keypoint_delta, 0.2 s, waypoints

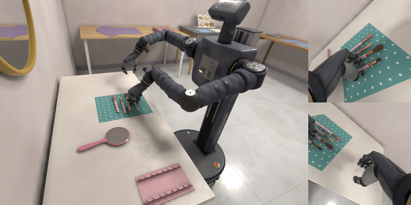R -132 482 1047, 2 100 -5, -91 0 -41, 39, tips 15 20 125, 21 74 125, 4 74 126, -12 75 122, -27 77 109. L -74 565 803, 0 100 0, 93 0 38, 14, tips 15 -32 124, 24 -61 126, 7 -61 125, -10 -41 58, -22 -41 52. Base. Camera 1382, 4 57 82, 100 -8 0

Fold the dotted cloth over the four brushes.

R500500500504500502496500498t499500500i500500500r500500500l500500500 L500488500497499498505499501t500500500i500500500m500500500r500500501l501500501 B500500500
